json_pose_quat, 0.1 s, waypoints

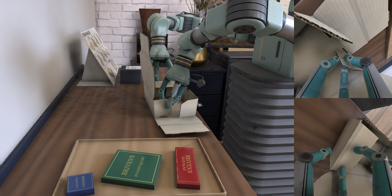R 538 -90 83, -1 23 -97, -5 97 23, 65, tips 0 -41 146, 36 18 145, -35 18 145. L 532 112 43, 35 18 -92, 6 97 22, 0, tips 0 11 146, 0 -5 145, -8 1 146. Base. Camera 681 942 370, -8 -94 -34, -100 9 1
{"right": {"position": [0.538, -0.090, 0.083], "rotation": [0.002, 0.027, -0.993, -0.114], "gripper": 0.065, "thumb": [0.000, -0.041, 0.146], "index": [0.036, 0.018, 0.145], "middle": [-0.035, 0.018, 0.145]}, "left": {"position": [0.532, 0.112, 0.043], "rotation": [0.174, 0.050, 0.978, 0.103], "gripper": 0.000, "thumb": [0.000, 0.011, 0.146], "index": [0.000, -0.005, 0.145], "middle": [-0.008, 0.001, 0.146]}, "base": [0.000, 0.000, 0.000]}

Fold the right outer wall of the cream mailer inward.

{"right": {"position": [0.537, -0.094, 0.078], "rotation": [0.005, 0.027, -0.984, -0.179], "gripper": 0.070, "thumb": [0.000, -0.042, 0.147], "index": [0.037, 0.023, 0.149], "middle": [-0.038, 0.023, 0.148]}, "left": {"position": [0.532, 0.111, 0.041], "rotation": [0.170, 0.051, 0.979, 0.103], "gripper": 0.032, "thumb": [0.000, -0.014, 0.131], "index": [-0.026, 0.016, 0.118], "middle": [0.024, 0.014, 0.119]}}
